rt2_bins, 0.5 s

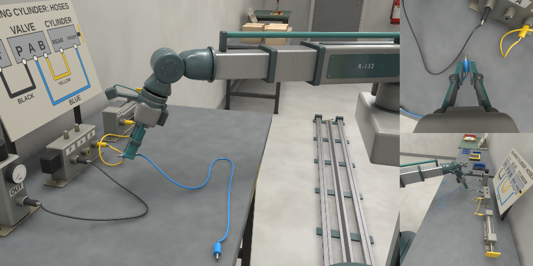R 720 377 98, 38 19 -91, 42 -91 -1, 13. Camera 347 1111 490, 24 -89 -39, -97 -26 0

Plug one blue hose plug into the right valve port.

0 181 102 111 128 127 61 255
